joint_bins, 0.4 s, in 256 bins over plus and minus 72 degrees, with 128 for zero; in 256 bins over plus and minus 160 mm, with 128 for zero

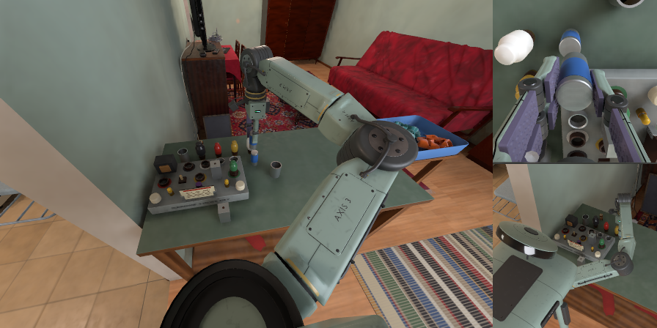R joints 62 106 -78 89 -73 102 -59, 737 -134 161, 0 0 -100, -100 0 0, 29. Torso joints 618. Base. Camera 236 -15 529, 69 -13 -71, -18 -98 0

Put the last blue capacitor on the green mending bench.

134 122 123 122 120 124 113 45 128 128 128 128
